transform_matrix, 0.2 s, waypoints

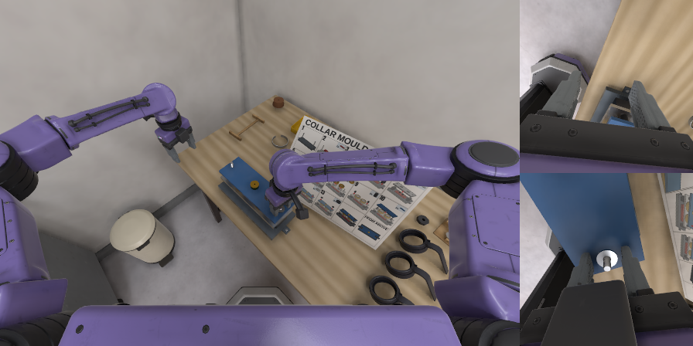R 400 -65 930, 0 0 -100, 58 -82 0, 40. L 586 264 982, 0 0 -100, 83 -55 0, 66. Base. Head 0 55. Camera 122 0 1513, 57 0 -82, 0 -100 0
right matrix: 0.816 0.578 0.002 0.400 0.578 -0.816 0.005 -0.065 0.005 -0.003 -1.000 0.930; gripper: 0.040
left matrix: 0.550 0.835 -0.001 0.586 0.835 -0.550 -0.004 0.264 -0.004 0.002 -1.000 0.982; gripper: 0.066
base: 0.000 0.000 0.000
head: 0.000 0.959

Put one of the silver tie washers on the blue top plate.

right matrix: 0.817 0.577 0.001 0.400 0.577 -0.817 0.007 -0.065 0.005 -0.006 -1.000 0.929
left matrix: 0.550 0.835 -0.001 0.587 0.835 -0.550 -0.004 0.264 -0.003 0.001 -1.000 0.982
